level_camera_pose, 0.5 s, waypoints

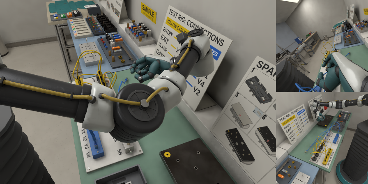R -20 370 527, -84 41 -36, -38 3 92, 8, tips 18 30 106, 17 64 108, 7 43 74, -10 40 66, -22 39 60. Base. Camera 1480, 0 64 77, 100 0 0
R495592382416541464462503592008t500500500i500500500m500500500r500500500l500500500 B500500500

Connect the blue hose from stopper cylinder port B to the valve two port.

R495593382416541464462503592009 B612608390
